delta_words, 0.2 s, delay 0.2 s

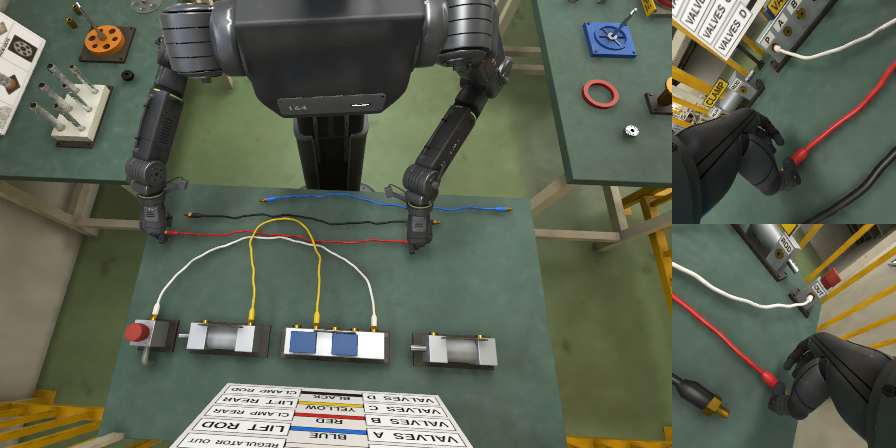R -484 925 317, -11 99 0, -4 0 -100, 11, tips 14 23 90, 14 56 92, 5 37 62, -8 34 55, -18 33 50. L 201 925 287, 11 99 0, 4 0 100, 11, tips 15 -23 90, 14 -56 91, 5 -36 62, -9 -34 55, -18 -33 50. Base. Camera 950, -1 94 34, 100 1 0

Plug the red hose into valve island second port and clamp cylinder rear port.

R right 3 down 28 away 1 tipaway 0 open 1t500500500i500500499m500500499r500500500l501500499 L left 1 down 26 tipaway 0 close 1t500500500i500500500m500500500r500500500l500500500 B500500500
